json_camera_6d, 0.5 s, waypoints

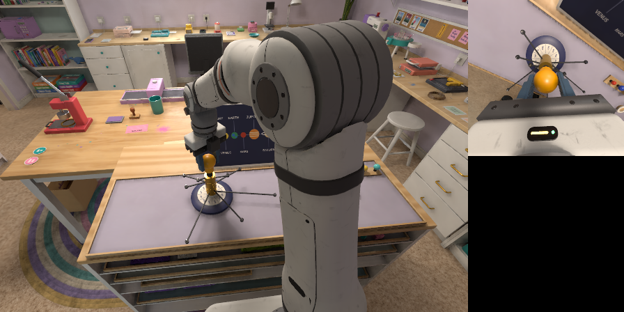R -78 21 684, 0 74 67, 75 -45 48, 45. Base. Camera 658, 0 -74 -67
{"arm": {"position": [-0.078, 0.021, 0.684], "rotation": [-0.659, -0.505, 0.558, 0.752, -0.447, 0.484], "gripper": 0.045}, "base": [0.000, 0.000, 0.000]}

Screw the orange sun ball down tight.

{"arm": {"position": [-0.078, 0.021, 0.685], "rotation": [-0.659, -0.505, 0.557, 0.752, -0.447, 0.485], "gripper": 0.060}, "base": [0.000, 0.000, 0.000]}
